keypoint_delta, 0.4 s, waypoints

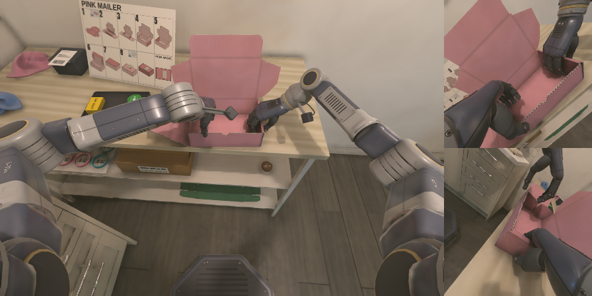R 146 574 471, -4 100 0, -100 -4 5, 9, tips 15 50 122, 21 72 125, 4 74 124, -12 75 122, -28 75 109. L -46 494 430, 0 100 4, -21 4 -98, 51, tips 15 -13 124, 21 -81 125, 4 -77 125, -12 -77 122, -29 -79 110. Base. Head 0 55. Camera 596, 0 82 57, 100 0 0

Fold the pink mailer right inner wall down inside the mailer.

R500502500491499501508500500t502518491i500484496m500493498r501496499l501498500 L489496512487505524528492517t500500500i500499500m500496500r500496499l501496499 B500500500
